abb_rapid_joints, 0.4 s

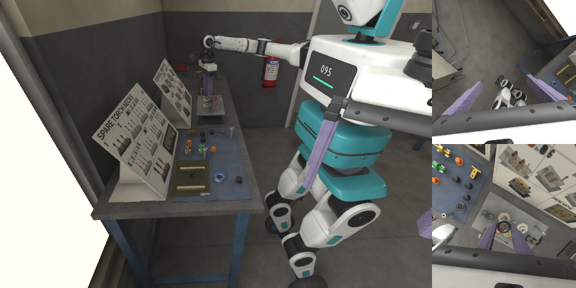R joints 76 75 -68 89 -93 98 -4, 442 -484 140, 0 1 -100, 31 -95 -1, 39. L joints 155 78 -119 116 -62 115 -89, 306 378 323, 0 0 -100, 76 -65 0, 128. Torso joints 373. Base. Camera 532 523 542, -11 -80 -59, -99 13 1
T_ROB_R: MoveAbsJ [76.3,74.7,-68.5,89.1,-93.4,98.1,-4.4], vmax, fine, tool0;
T_ROB_R: g_MoveTo 39.2;
T_ROB_L: MoveAbsJ [154.8,77.9,-118.7,116.2,-62.2,115.4,-89.4], vmax, fine, tool0;
T_ROB_L: g_MoveTo 128.0;
Set_torso [373.3];
Set_base [0.0,0.0,0.0];

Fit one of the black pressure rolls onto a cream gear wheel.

T_ROB_R: MoveAbsJ [76.4,75.6,-68.4,78.5,-95.0,97.6,-9.8], vmax, fine, tool0;
T_ROB_R: g_MoveTo 33.4;
T_ROB_L: MoveAbsJ [154.7,78.1,-118.8,116.4,-62.4,115.2,-89.4], vmax, fine, tool0;
Set_torso [375.3];
